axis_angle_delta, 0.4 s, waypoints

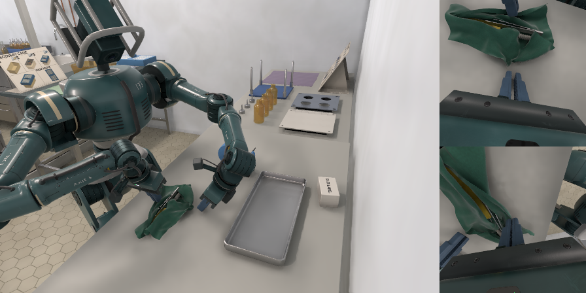R 338 -98 910, -10 37 -92, -96 -26 0, 2. L 467 -32 898, -55 -15 -82, -26 96 0, 7. Base. Camera 933 -485 1440, -57 67 -48, 77 63 -5

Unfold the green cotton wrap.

right position: 0.0 0.1 0.0; rotation: -0.47 -0.85 -0.26 0.4; gripper: 0.3
left position: -0.1 0.1 0.1; rotation: 0.32 -0.86 0.40 0.5; gripper: 1.6
base: 0.0 0.0 0.0
